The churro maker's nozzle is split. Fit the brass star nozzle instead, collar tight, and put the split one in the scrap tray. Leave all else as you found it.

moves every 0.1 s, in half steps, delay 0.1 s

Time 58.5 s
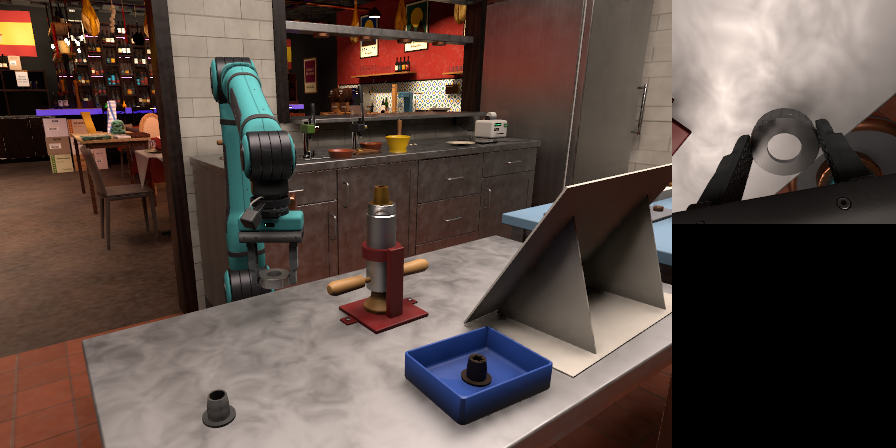C515 R470578447500600500400500502059

R535382500500488500500
R542386499500488500500
R554388499500486500500
R564390498500486500500
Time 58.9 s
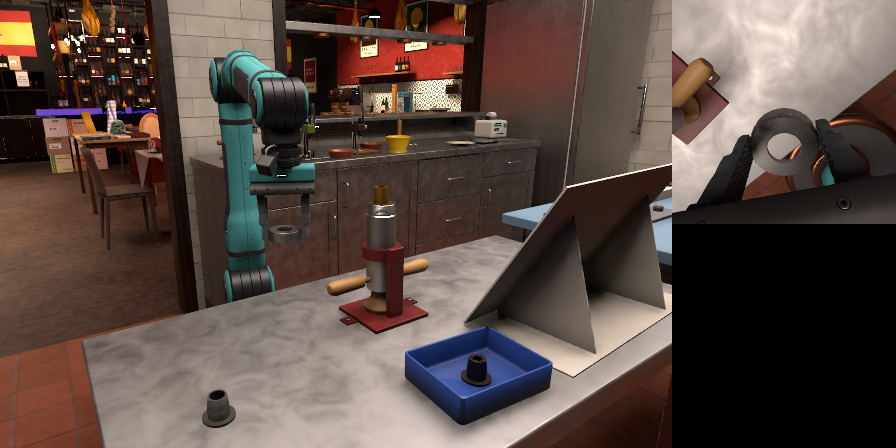C515 R478557447500600500400500493059

R576398493498486499500
R584406491498486499500
R591414491498486499500
R597422492501488498500
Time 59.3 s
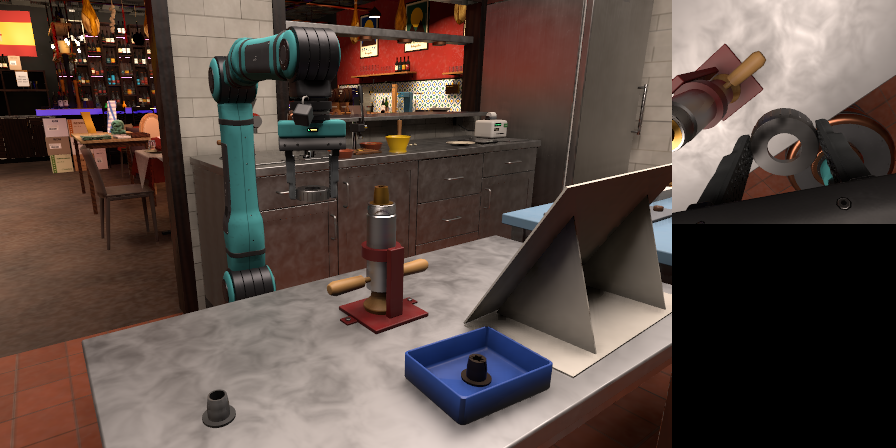C515 R492540445499600500401499484059

R605434492501488498500
R607450488501488498500
R599476489500490500500
R581504492500492500500
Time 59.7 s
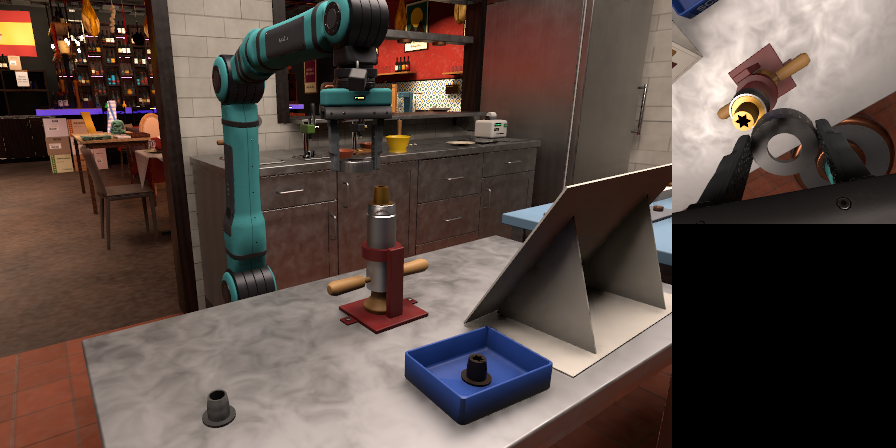C515 R511531443499600500403499477059

R551530495
R524546498499496497500
R505548499
R500542500
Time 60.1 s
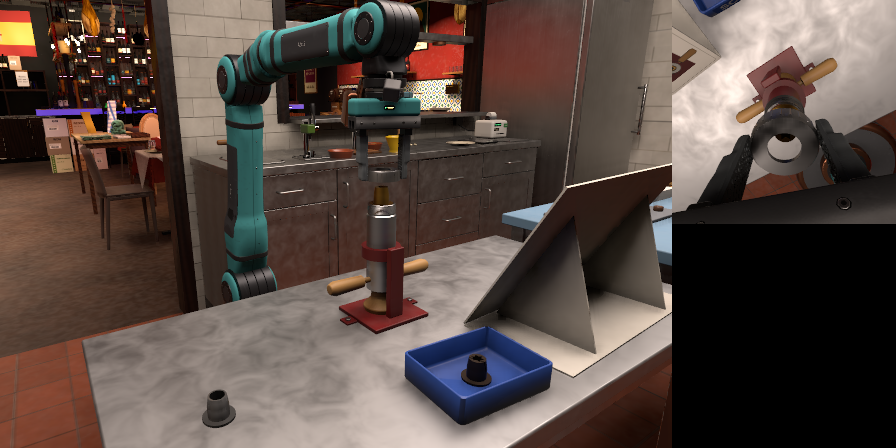C515 R518538442500600500403500475059

R499524502
R499510502
hold
hold
